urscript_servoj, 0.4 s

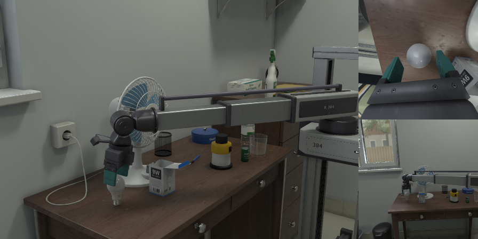R joints 32 237 226 -6 -83 40, 792 -485 864, 5 -15 -99, -95 -31 0, 76. Torso joints 575. Camera 1605 379 1331, -78 -58 -23, -60 80 0
servoj([0.5580, 0.237, 0.226, -0.1027, -1.4480, 0.6994])
rq_move(49)
set_torso([0.575])

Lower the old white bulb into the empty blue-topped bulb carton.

set_torso([0.565])
